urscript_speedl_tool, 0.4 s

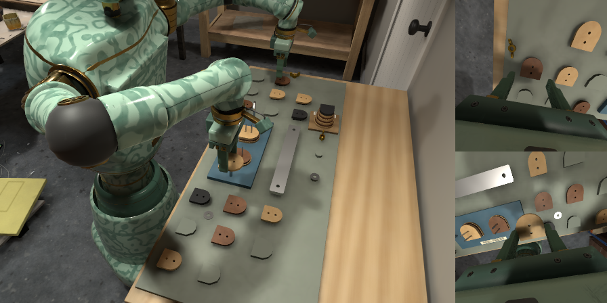R -1 555 545, 0 100 -1, -32 -1 -95, 53. L 186 618 1045, 1 100 0, -31 0 -95, 65. Base. Camera 686, 0 70 71, 100 0 0

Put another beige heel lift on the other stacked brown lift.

speedl(in_tool([-0.021, -0.197, 0.012, 0.00, 0.00, 0.00]), a=5) # right
rq_move(155) # right
speedl(in_tool([0.000, 0.000, 0.000, 0.00, 0.00, 0.00]), a=5) # left
rq_move(105) # left
set_base([0.000, 0.000, 0.000])
